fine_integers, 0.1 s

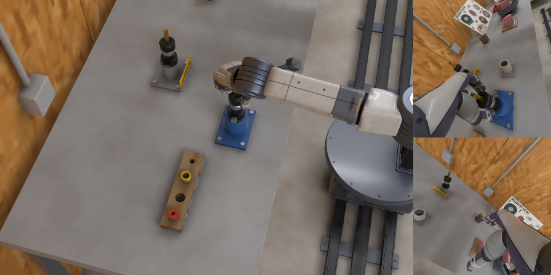R 449 37 298, 0 0 -100, 100 0 0, 96, tips 15 -12 123, 21 106 124, 4 106 125, -13 107 122, -28 104 102. L 510 435 149, -1 1 -100, -60 80 1, 47, tips 15 -16 124, 24 -78 125, 7 -78 125, -10 -41 65, -21 -39 60. Camera 366 1176 1184, 15 -50 -85, -97 -26 -2
44912,3719,29783,-22201,-22209,8,9600,1495,-1194,12309,2112,10563,12425,394,10616,12531,-1255,10666,12163,-2813,10435,10223,51002,43500,14873,9999,-29698,-134,4700,1508,-1558,12408,2398,-7756,12522,660,-7760,12531,-973,-4069,6549,-2145,-3886,5961

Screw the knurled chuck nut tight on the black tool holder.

44961,3668,29771,-22212,-22205,5,9600,1493,-1193,12310,2113,10562,12425,394,10616,12531,-1256,10666,12164,-2813,10435,10223,51161,43310,14961,16135,-26960,-17,4709,1488,-1566,12395,2398,-7772,12523,658,-7829,12505,-974,-4008,6613,-2124,-3880,5973
